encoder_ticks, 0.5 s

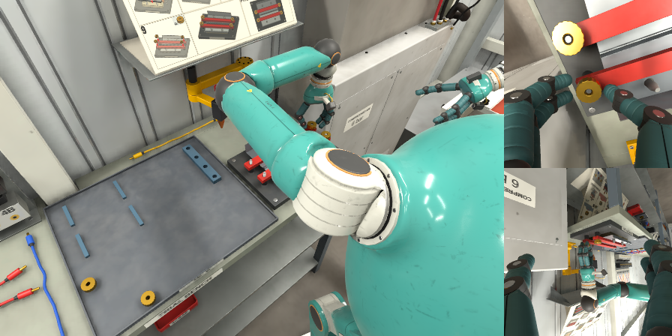R joints 13 59 27 119 110 -80 -138, 398 -284 151, 26 79 -56, -95 31 0, 126, tips 0 -75 146, 12 74 147, -12 74 147. L joints 102 39 -71 89 -95 90 162, 511 29 70, 0 1 -100, 0 100 1, 37, tips 0 28 146, 12 -27 146, -12 -26 147. Torso joints 413. Base. Camera -146 431 683, 64 -20 -74, -29 -96 0
2199,2714,2357,3407,3304,1136,482,126,0,-75,146,12,74,147,-12,74,147,3206,2487,1240,3065,966,3073,3894,37,0,28,146,12,-27,146,-12,-26,147,413,0,0,2048

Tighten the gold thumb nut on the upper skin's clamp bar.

2199,2714,2358,3407,3304,1136,482,126,0,-75,146,12,74,147,-12,74,147,3208,2488,1241,3066,968,3075,3905,28,0,23,146,12,-23,146,-12,-22,147,413,0,0,2048
